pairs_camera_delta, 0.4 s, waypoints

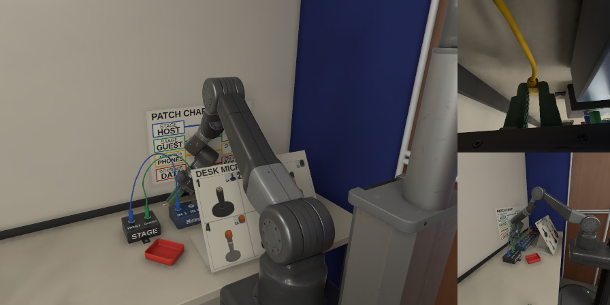R -226 188 1209, -64 77 -1, 40 32 -86, 11. Base. Camera 631, 1 -94 -34

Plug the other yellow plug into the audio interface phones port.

position x=+70 y=-55 z=+16 rotation rx=+9.3 ry=+12.2 rz=-22.7 grip=-11 | base forward=+0 left=+0 turn_left=+0.0
